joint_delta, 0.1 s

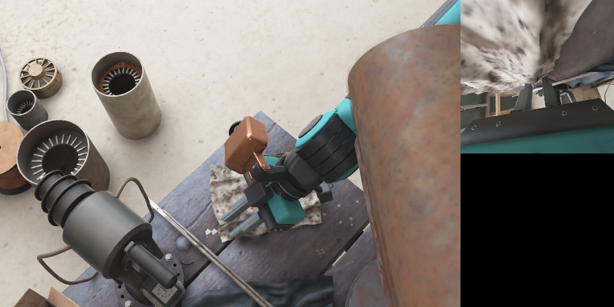R joints 51 59 50 -28 27 37, 792 -987 617, 28 -69 -67, 93 37 0, 21. Camera 1113 -912 1555, -43 -8 -90, 0 100 -9

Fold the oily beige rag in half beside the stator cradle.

R502499504501497498493
